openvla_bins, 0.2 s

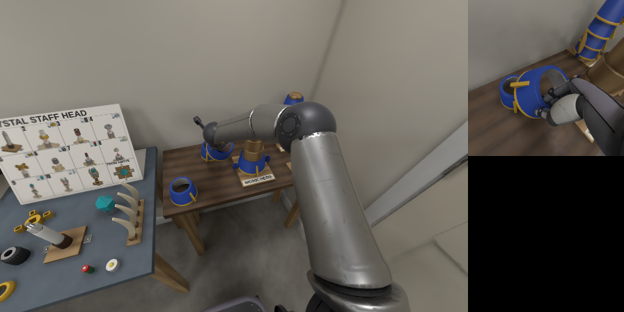R -82 -32 718, -51 41 76, 73 -27 63, 0, tips 12 32 104, 20 40 105, 5 42 104, -9 36 47. Base. Head -15 46. Camera 627, 0 -69 -72

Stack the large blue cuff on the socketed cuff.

127 132 121 117 128 107 0 128 128 128 128 128 128 128 128 128 128 128 128 128 128 128 128 128
